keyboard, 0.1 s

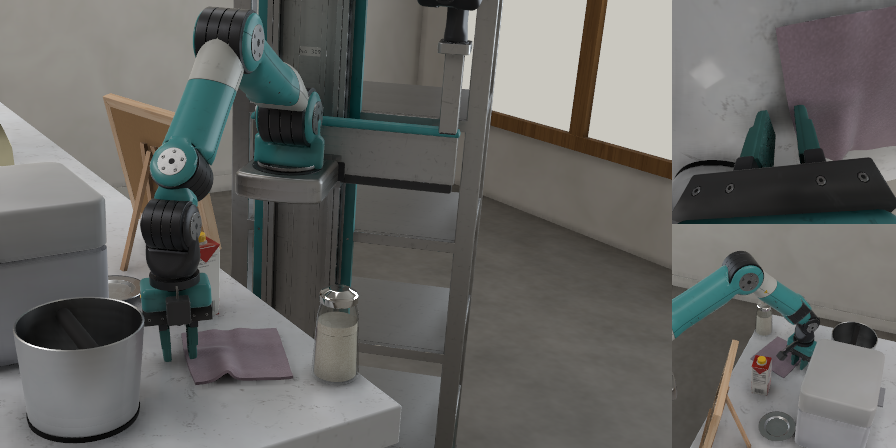R -198 581 1135, 5 100 1, 97 -5 25, 24. Camera 1524, 2 32 95, 100 -5 0

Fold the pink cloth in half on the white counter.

> a4 r3 s1 k1 j2
